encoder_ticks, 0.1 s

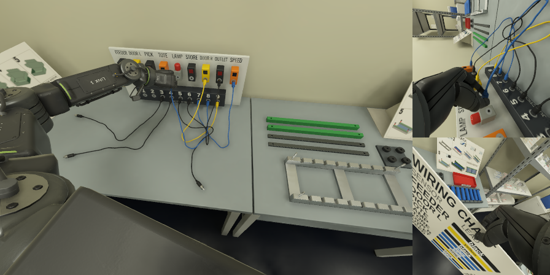R joints 43 112 -43 65 108 -72 -7, 289 -726 1272, -16 11 -98, 83 -52 -19, 0, tips 12 33 104, 17 43 105, 4 43 104, -11 41 102, -23 41 91. L joints 57 66 -71 79 -62 26 74, 623 391 1051, 69 20 -69, -27 96 0, 3, tips 12 -28 104, 13 -48 106, 6 -38 53, -8 -36 47, -18 -35 43. Torso joints 872. Base. Head 23 54. Camera 121 27 1532, 53 23 -82, 39 -92 0
2533,3323,1556,2792,3271,1226,1969,0,12,33,104,17,43,105,4,43,104,-11,41,102,-23,41,91,2691,2804,1243,2943,1342,2345,2884,3,12,-28,104,13,-48,106,6,-38,53,-8,-36,47,-18,-35,43,872,0,0,2048,2309,2668

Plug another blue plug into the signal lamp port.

2536,3326,1554,2793,3273,1226,1968,0,13,63,88,16,21,92,4,37,101,-10,38,101,-23,40,91,2696,2738,1271,2835,1368,2385,2822,0,14,-42,100,15,-34,100,6,-38,53,-8,-36,47,-18,-36,43,873,0,0,2048,2309,2668
